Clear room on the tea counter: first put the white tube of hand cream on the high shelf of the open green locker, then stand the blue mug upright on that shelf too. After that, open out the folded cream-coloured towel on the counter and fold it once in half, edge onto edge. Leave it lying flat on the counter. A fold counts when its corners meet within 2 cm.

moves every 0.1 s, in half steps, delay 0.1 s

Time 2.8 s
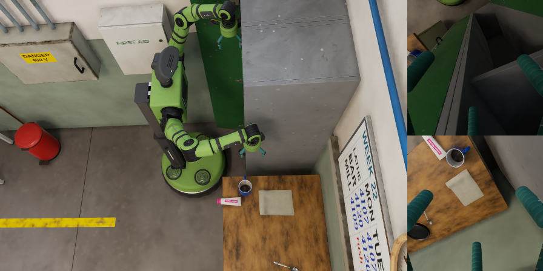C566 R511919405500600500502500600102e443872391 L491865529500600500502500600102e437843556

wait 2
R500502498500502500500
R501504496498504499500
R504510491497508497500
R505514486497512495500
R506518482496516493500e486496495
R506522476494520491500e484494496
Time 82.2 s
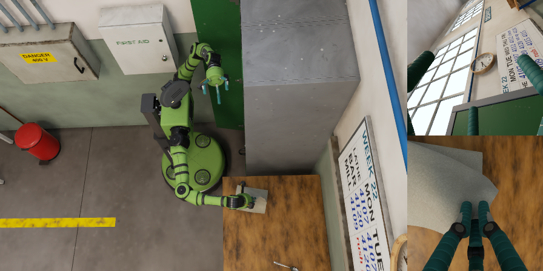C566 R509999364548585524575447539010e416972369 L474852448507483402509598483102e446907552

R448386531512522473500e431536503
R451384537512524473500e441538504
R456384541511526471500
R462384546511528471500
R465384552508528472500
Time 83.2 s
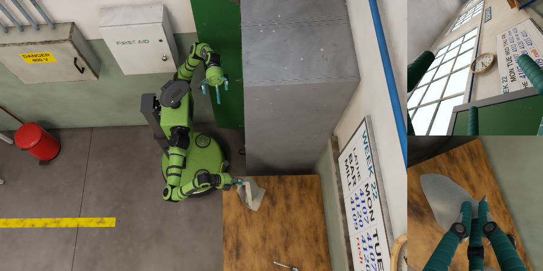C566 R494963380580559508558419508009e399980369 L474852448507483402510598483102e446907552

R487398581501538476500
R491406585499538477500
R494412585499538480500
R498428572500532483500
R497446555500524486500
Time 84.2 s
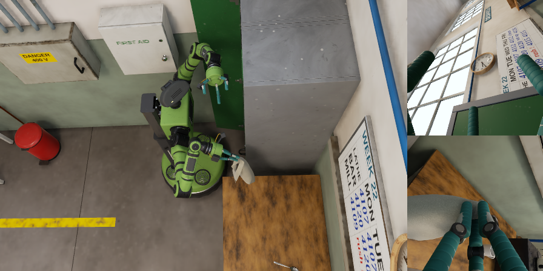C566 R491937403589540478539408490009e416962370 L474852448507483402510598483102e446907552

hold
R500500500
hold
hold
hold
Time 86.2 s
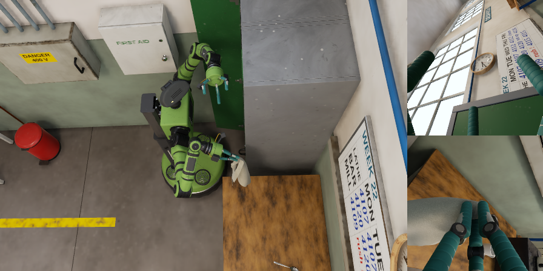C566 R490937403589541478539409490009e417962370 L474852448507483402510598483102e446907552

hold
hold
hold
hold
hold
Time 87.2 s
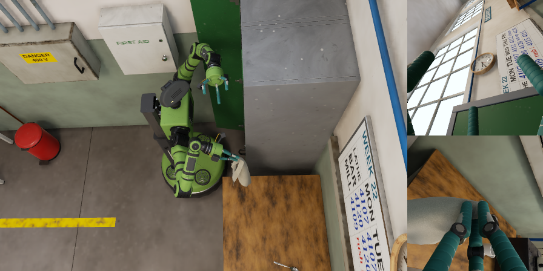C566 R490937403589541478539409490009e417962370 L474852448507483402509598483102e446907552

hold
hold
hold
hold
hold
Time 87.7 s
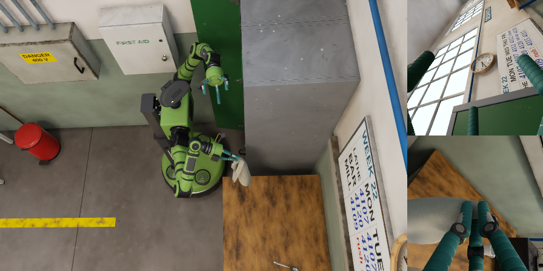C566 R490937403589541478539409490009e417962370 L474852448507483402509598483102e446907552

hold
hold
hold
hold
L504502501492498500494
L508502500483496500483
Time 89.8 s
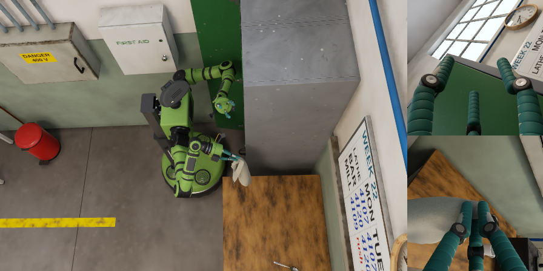C566 R490937403589541478539409490009e417962370 L484891448521424439511564424060e484956548

L504654484492500506500
L504654482494500506500
L502654483497500506500e496602493
L502654483499500507500e490598493
R499496499 L501654484500500506500e486592495
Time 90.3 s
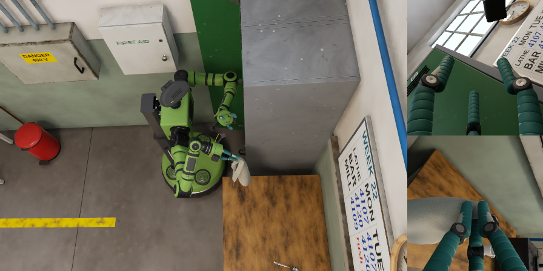C566 R491937403589541478539409490009e417962370 L485920446525421444509560420060e486979544

R496484499500498500500 L498654487499500507500e483588495
R491464495500496500500e500484503 L497652489499500507500
R484442493500492500500 L494652494499498507500
R479424491500490500500 L491652497499496507500
R472412498500486500500 L489652503499496507500
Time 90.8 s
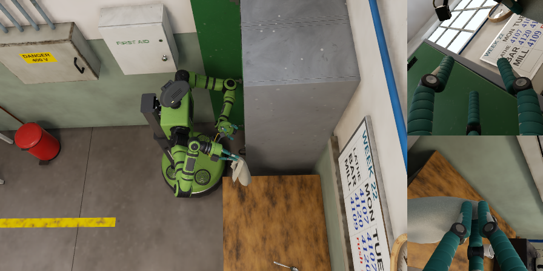C566 R490933402589541479540409491009e417960370 L485949443529422445507559420060e483996543

R466408507500482500500 L486652506499494507500
R457412525500476500500 L486652509499494507500e462576497
R450418544499472499500 L483652512499494507500e459572494
R447430565499468499500 L479650516497494506500e456568491
R448442581499464499500 L475648520496494507500e450570491
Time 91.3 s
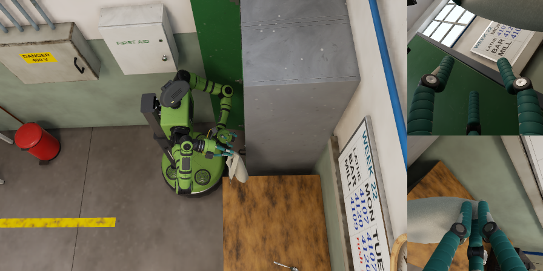C566 R483917404591541491541409496009e420952373 L483979444534423446507559420060e476999543

R460458597500464500500 L465644531494492506500e445570494
R473470607500464500500 L457638539493492504500
R487484615500468500500 L449626548492494503500
R497492619500470500500 L446614551490494502500
R503498619500472500500e523466522 L452590545490496502500
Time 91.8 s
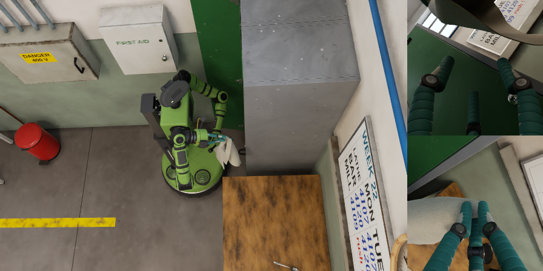C566 R475908422591541511540409505009e423943377 L476999450539422451509556418060e465999542

R506500619501472501500e523466525 L463568536492496500500
R506500616501472501500 L477540522
R506500616500472500500
R507500612500472500500
R507500603500474500500
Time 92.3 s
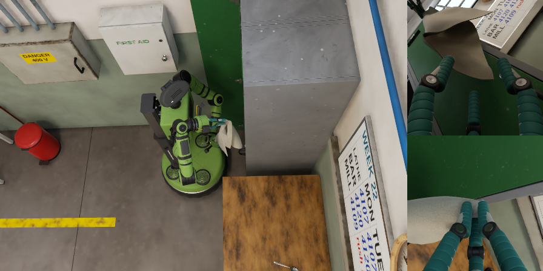C566 R476908444587541527539409513008e428936382 L469999457540420456511552415060e458999543

R505500585500478500500
R503500564501484499500 L500500500
R501500540
hold
R499500507
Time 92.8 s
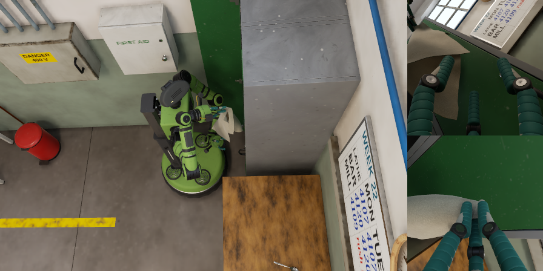C566 R477908460583541539537409518008e433932387 L469999457541420456511552415060e458999543

R499500501500498500500
hold
hold
hold
hold
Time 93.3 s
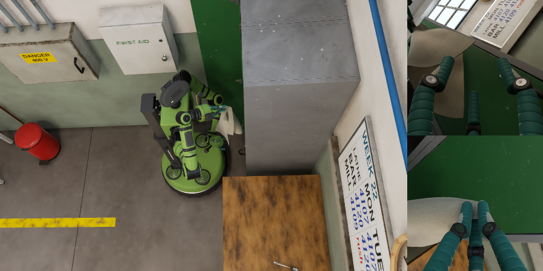C566 R477908461582541540536409518008e434932387 L469999457541420456511552415060e458999543

hold
hold
hold
hold
hold
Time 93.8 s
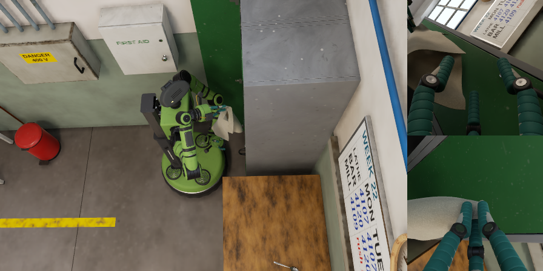C566 R477908461582541540536409518008e434932387 L469999457541420456511552415060e458999543

hold
hold
hold
hold
hold
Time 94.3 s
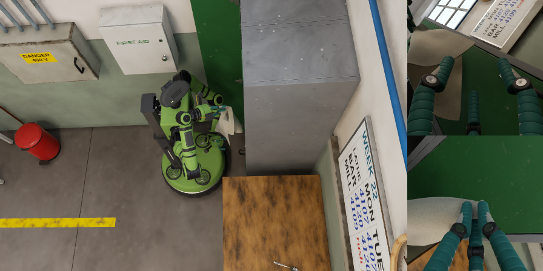C566 R477908461582541540536409518008e434932387 L469999457541420456511552415060e458999543

hold
hold
hold
hold
hold
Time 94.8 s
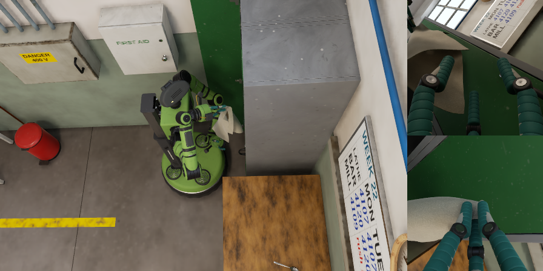C566 R477908461582541540536409518008e434932387 L469999457541420456511552415060e458999543

hold
hold
hold
hold
hold
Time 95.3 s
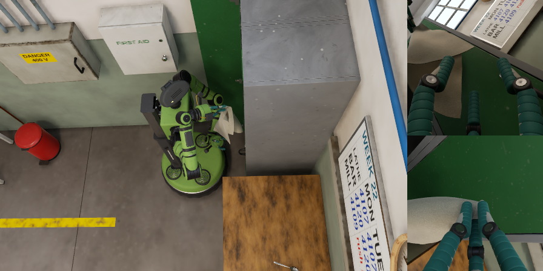C566 R477908461582541540536409518008e434932387 L469999457541420456511552415060e458999543

hold
hold
hold
hold
hold
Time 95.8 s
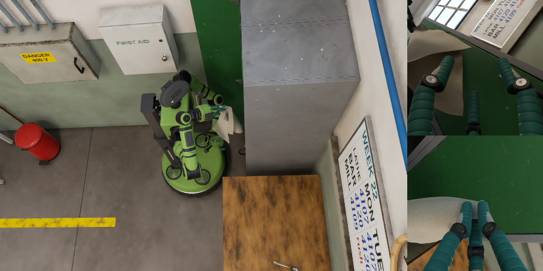C566 R477908461582541540536409518008e434932387 L469999457541420456511552415060e458999543

hold
hold
hold
hold
hold
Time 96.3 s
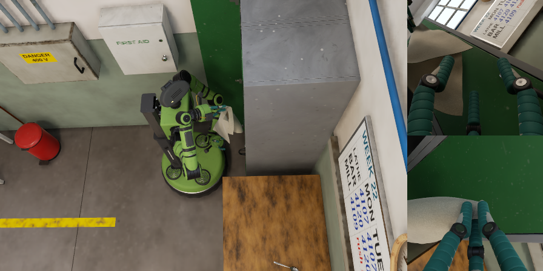C566 R477908461582541540536409518008e434932387 L469999457541420456511552415060e458999543

hold
hold
hold
hold
hold
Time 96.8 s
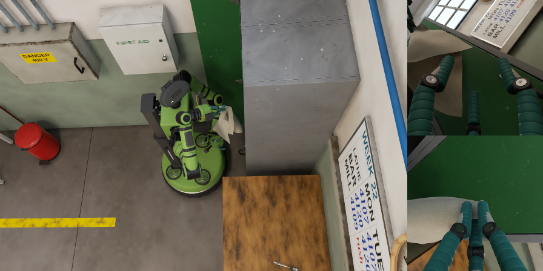C566 R477908461582541540536409518008e434932387 L469999457541420456511552415060e458999543

hold
hold
hold
hold
hold
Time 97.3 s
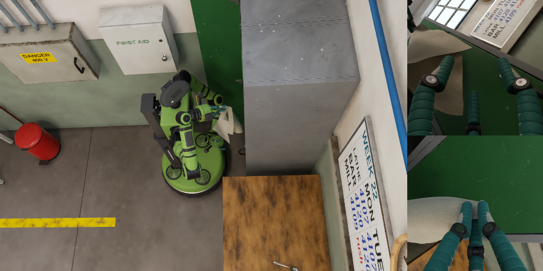C566 R477908461582541540536409518008e434932387 L469999457541420456511552415060e458999543

hold
L503480497494500497504
L506460494490500493510
L510436490486500489500
L511424488484500485500e528472474
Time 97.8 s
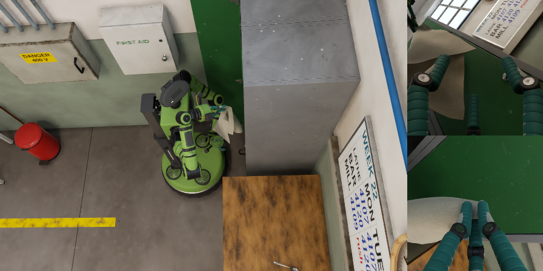C566 R477908461582541540536409518008e434932387 L469999456539418458512549414070e458999542

L512424487485500486500e529468472
L512430484487500488500
L514440483490500490500
L514446483493500493503
L517450483494500494503
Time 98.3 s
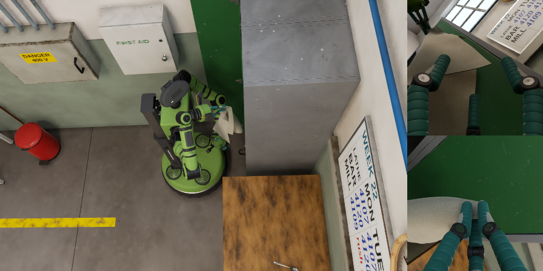C566 R477908461582541540536409518008e434931387 L472999454532412466515540410070e463999537

L517452483496500496500
L517454483496500496500
L515460484496500496500
L511472488
hold
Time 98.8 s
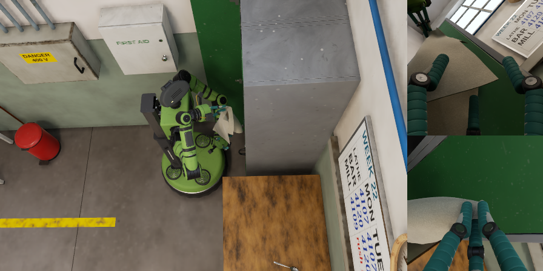C566 R477908461582541540536409518008e434931387 L475994450529410469517537409073e466999534

hold
L500498500
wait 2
L503500503500500500467
L506500506500500500460
L507500507500500500460
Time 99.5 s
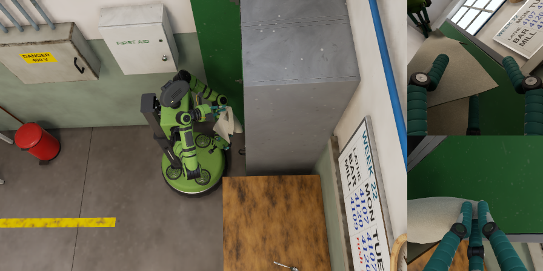C566 R477908461582541540536409518008e434931387 L475993450529409469517537408072e466999534

L509500508500500500460
L506500506500500500479
hold
hold
L500500500500500500488
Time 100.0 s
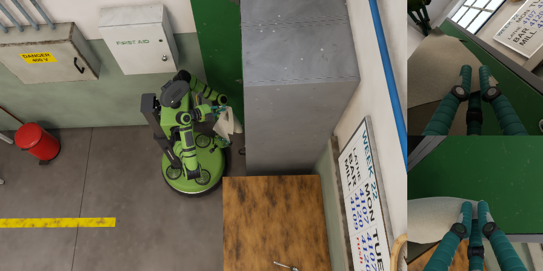C566 R477908461582541540536409518008e434931387 L477993451529409469517537408012e467999535

hold
hold
hold
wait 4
R499498480501504501500 L500496500500506503500
R500494459501508501500 L499490499500514508500
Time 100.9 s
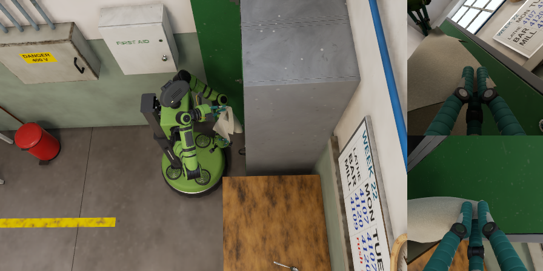C566 R477908461582541540536409518008e434931387 L477993451529409469517537408006e467999535

R497490428500516503500e474514481 L496480496500526514500
R496486405499520501500e468518475 L496474493499536518500
R496486388499524501500e464520474 L494468492498542520500
R497486381499526501500 L494468492499544521500
R497486378500526503500 L493468490499544524500
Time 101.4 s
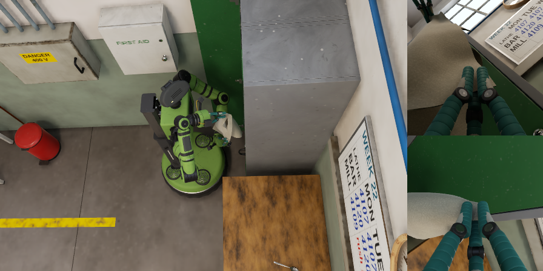C566 R477906449585541532539409514008e429934383 L476989450531412464498537407006e469999537

R497488378500528503500 L494466489499544524500e523474516
R495490380500528503500 L494466489501544525500
R495494380500528503500 L493466487501544525500
R495498380499528504500 L491468489502542527500
R495502383499528504500 L491466486501542528500
